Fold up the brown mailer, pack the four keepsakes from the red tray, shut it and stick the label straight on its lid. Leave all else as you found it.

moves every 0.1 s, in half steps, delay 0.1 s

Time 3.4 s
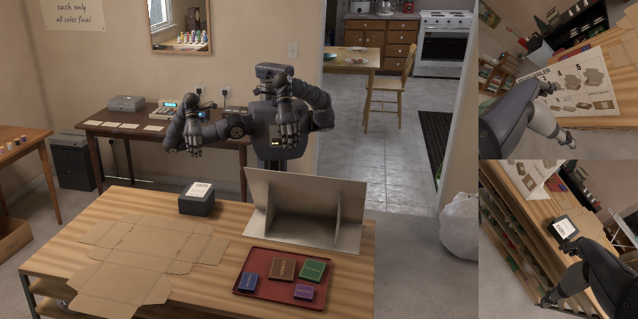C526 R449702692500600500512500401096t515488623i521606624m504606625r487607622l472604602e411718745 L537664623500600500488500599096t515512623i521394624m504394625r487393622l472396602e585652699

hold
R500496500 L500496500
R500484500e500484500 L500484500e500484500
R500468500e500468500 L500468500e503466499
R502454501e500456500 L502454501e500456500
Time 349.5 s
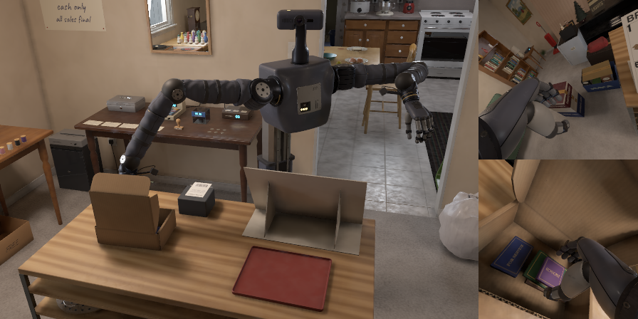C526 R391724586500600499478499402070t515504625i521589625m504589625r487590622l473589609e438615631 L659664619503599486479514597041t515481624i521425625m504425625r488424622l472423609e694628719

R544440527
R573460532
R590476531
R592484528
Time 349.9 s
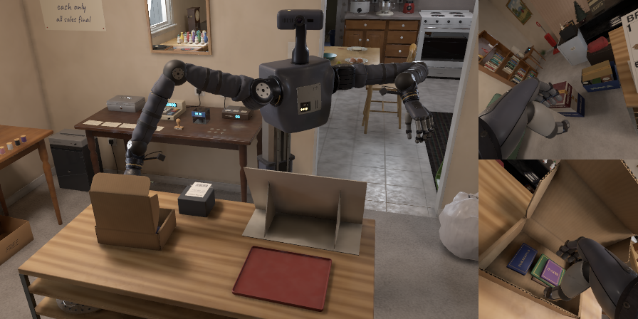C526 R400713592499600499478499402070t515504625i521589625m504589625r487590622l473589609e440600641 L659664619503599486479514597041t515481624i521425625m504425625r488424622l472423609e694628719

R575490517
R554494505
R543496500
R543496500
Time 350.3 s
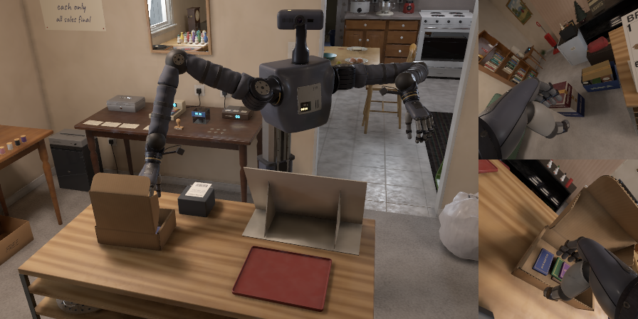C526 R416710595499600499478499402070t515504625i521589625m504589625r487590622l473589609e439596658 L659664619503599486479514597041t515481624i521425625m504425625r488424622l472423609e694628719

R548496501
R568492492501498498500
R589486478
R594480457500496500500
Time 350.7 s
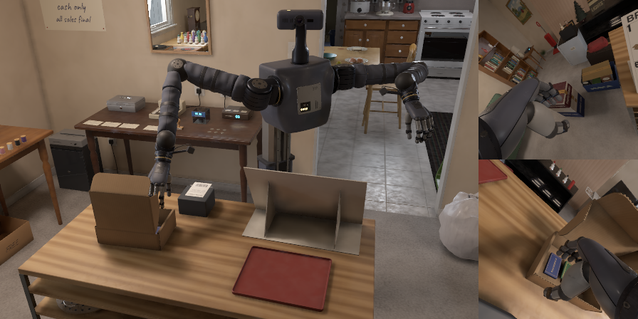C526 R427709595500600499479499402070t515504625i521589625m504589625r487590622l473589609e437611681 L659664619503599486479514597041t515481624i521425625m504425625r488424622l472423609e694628719

R589476439499494502500
R584476428500492500500
R579476425501492498500
R577476424501492498500e483524424
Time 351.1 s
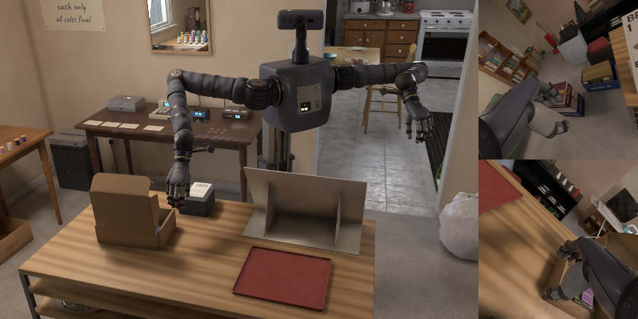C526 R446704583499600499483499401070t515504625i521589625m504589625r487590622l473589609e434621678 L659664619503599486479514597041t515481624i521425625m504425625r488424622l472423609e694628719

R578476422500492500500e487526419
R580472426500490500500e494520412
R583468433500488500500e499512415
R587460445500484500500e503508423
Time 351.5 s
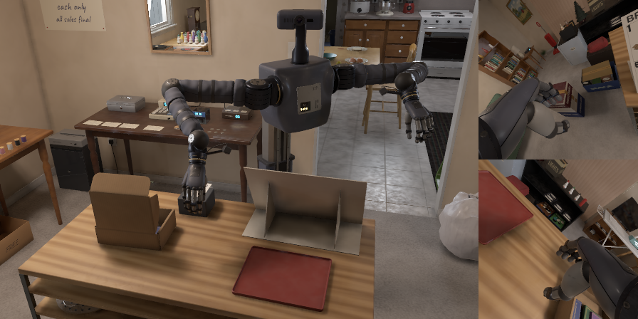C526 R463698567500600500489500401070t515504625i521589625m504589625r487590622l473589609e432625661 L659664619503599486479514597041t515481624i521425625m504425625r488424622l472423609e694628719

R589454456500480500500e506510430
R593450466498478499500e509508436
R591448472498476499500e512508438
R592446477500474500500e515508438 Le498502499
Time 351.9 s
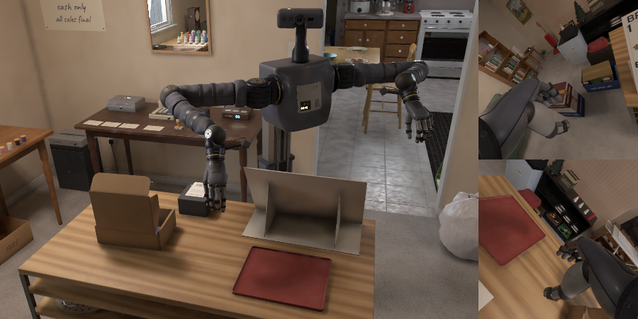C526 R482689557500600500503500400070t515504625i521589625m504589625r487590622l473589609e433627645 L659664619503599486479514597041t515481624i521425625m504425625r488424622l472423609e694627719

R594442478500474500500e520506434
R594444481500474500500e523508429
R593444480500474500500
R592446477500474500500
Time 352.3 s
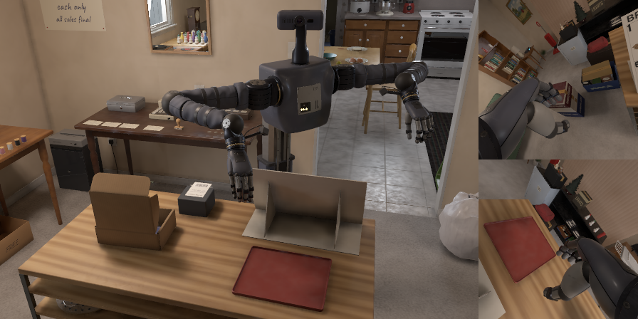C526 R502677552500600500522500402070t515504625i521589625m504589625r487590622l473589609e437629631 L659664619503599486479514597041t515481624i521425625m504425625r488424622l472423609e694627719

R593448476500474500500
R593446476500474500500
R593442476500476500500
R592444477501476498500
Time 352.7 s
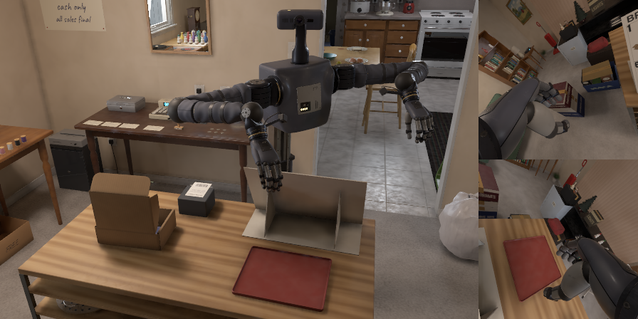C526 R522666547500600500540500408070t515504625i521589625m504589625r487590622l473589609e445629613 L659664619503599486479514597041t515481624i521425625m504425625r488424622l472423609e694627719

R588448479501476498500
R558466488500484500500
R521486497
R502498501498498499500
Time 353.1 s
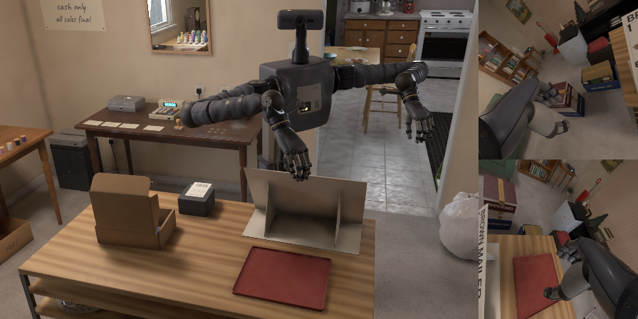C526 R539655543500600501554501416070t515504625i521589625m504589625r487590622l473589609e457628600 L659664619503599486479514597041t515481624i521425625m504425625r488424622l472423609e694627719

R496500502
hold
hold
B500500505
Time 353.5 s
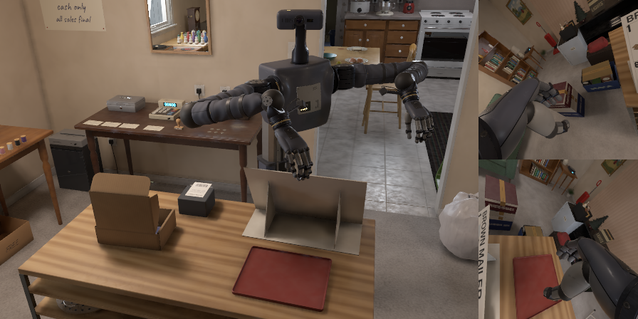C526 R539655543500600500555500416070t515504625i521589625m504589625r487590622l473589609e457628600 L659664619503599486479514597041t515481624i521425625m504425625r488424622l472423609e694627719

B500500515
B500500528
R503498502 B500500540
L502500504 B500500550
